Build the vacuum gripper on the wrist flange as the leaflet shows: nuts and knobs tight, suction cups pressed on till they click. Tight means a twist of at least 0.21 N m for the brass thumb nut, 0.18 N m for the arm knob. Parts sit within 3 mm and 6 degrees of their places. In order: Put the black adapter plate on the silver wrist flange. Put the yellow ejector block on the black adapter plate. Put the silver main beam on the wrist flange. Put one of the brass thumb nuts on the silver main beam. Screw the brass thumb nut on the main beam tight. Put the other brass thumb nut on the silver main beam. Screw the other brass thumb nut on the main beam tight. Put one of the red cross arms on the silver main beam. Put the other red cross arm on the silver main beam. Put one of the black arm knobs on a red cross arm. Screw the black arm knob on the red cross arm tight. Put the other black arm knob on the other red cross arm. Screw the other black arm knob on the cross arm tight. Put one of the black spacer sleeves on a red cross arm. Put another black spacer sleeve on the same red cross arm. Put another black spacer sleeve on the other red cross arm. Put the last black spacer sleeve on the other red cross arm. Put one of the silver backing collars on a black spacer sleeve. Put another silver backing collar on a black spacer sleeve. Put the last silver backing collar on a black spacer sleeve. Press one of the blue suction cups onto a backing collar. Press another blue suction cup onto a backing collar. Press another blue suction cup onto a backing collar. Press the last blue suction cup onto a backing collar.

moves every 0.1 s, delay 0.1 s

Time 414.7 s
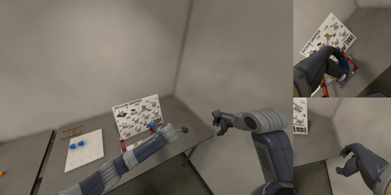C537 R591608326500600500533500594044t515518624i524576625m506576625r490540566l478539559e606612252 L523647340499600500514500401028t515476624i525433625m506432625r490457556l478458551e458622282

L500512499
hold
L499500499
hold
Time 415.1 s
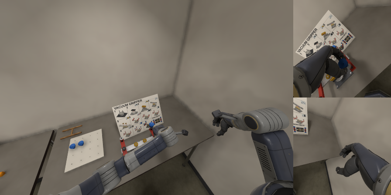C537 R591607326500600500533500594044t515518624i524576625m506576625r490540566l478539559e607612253 L524651340499600500514500401028t515476624i525433625m506432625r490457556l478458551e459623281

hold
hold
hold
L497499498
hold
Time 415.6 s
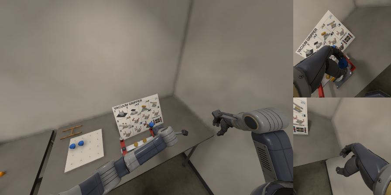C537 R591608326500600500533500594044t515518624i524576625m506576625r490540566l478539559e606612252 L523652340499600500514500401028t515476624i525433625m506432625r490457556l478458551e459623281

hold
hold
L499502499
L498505499
L498506499
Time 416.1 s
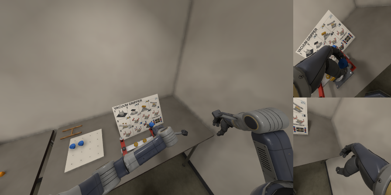C537 R591608326500600500533500594044t515518624i524576625m506576625r490540566l478539559e606612252 L523652340499600500514500401028t515476624i525433625m506432625r490457556l478458551e458624280

L499504499
L499504499
L499504498
Lt503481495i497511497
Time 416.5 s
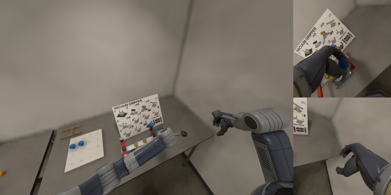C537 R591608326500600500533500594044t515518624i524576625m506576625r490540566l478539559e607612252 L523654340499600500514500401028t515476624i525433625m506432625r490457556l478458551e458624280

L499500499
hold
hold
L499501498t503476493i499513497m500510496
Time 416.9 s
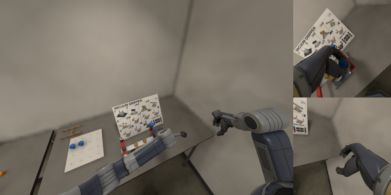C537 R591608326500600500533500594044t515518624i524576625m506576625r490540566l478539559e606612252 L523655340499600500514500401028t515476624i523432625m506432625r490457556l478458551e458624279

L499503498t504467488i498517495m500515494
L499505498t504466487i498518494
L499505498t503466487i497519494m500517494
hold
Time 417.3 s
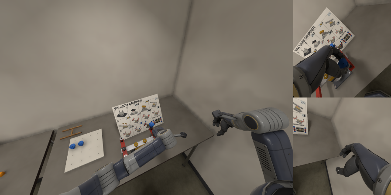C537 R591608326500600500533500594044t515518624i524576625m506576625r490540566l478539559e606612252 L523656340499600500514500401027t516475624i524432625m506432625r490457556l478458551e458625279

hold
L499500499
L499497499
L499496499
